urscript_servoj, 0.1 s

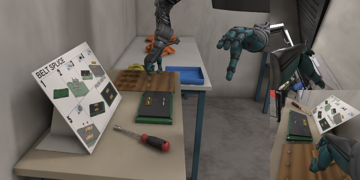R joints -12 68 -36 132 9 -49 58, 334 -242 57, -3 2 -100, 98 22 -2, 22, tips 17 21 106, 17 72 107, 7 44 74, -10 40 66. L joints -9 46 -14 130 -44 -52 78, 539 324 299, 79 22 -57, -55 -15 -82, 96, tips 15 12 123, 21 -106 124, 4 -106 125, -13 -107 122. Torso joints 552. Base. Camera 1045 698 479, -49 -78 -39, -84 54 -2
servoj([-0.2164, 1.1824, -0.6354, 2.2957, 0.1563, -0.8488, 1.0099]) # right
rq_move(198) # right
set_thumb([0.017, 0.021, 0.106]) # right
set_index([0.017, 0.072, 0.107]) # right
set_middle([0.007, 0.044, 0.074]) # right
set_ring([-0.010, 0.040, 0.066]) # right
servoj([-0.1657, 0.7967, -0.2530, 2.2611, -0.7674, -0.9153, 1.3669]) # left
rq_move(0) # left
set_thumb([0.015, 0.012, 0.123]) # left
set_index([0.021, -0.106, 0.124]) # left
set_middle([0.004, -0.106, 0.125]) # left
set_ring([-0.013, -0.107, 0.122]) # left
set_torso([0.552])
set_base([0.000, 0.000, 0.0000])

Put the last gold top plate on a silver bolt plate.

servoj([-0.3787, 1.4898, -0.5937, 2.2970, 0.0936, -0.5054, 1.0877]) # right
rq_move(199) # right
set_thumb([0.016, 0.021, 0.106]) # right
set_index([0.017, 0.072, 0.108]) # right
set_middle([0.007, 0.043, 0.073]) # right
set_ring([-0.010, 0.040, 0.065]) # right
servoj([-0.1632, 0.7959, -0.2538, 2.2607, -0.7667, -0.9173, 1.3645]) # left
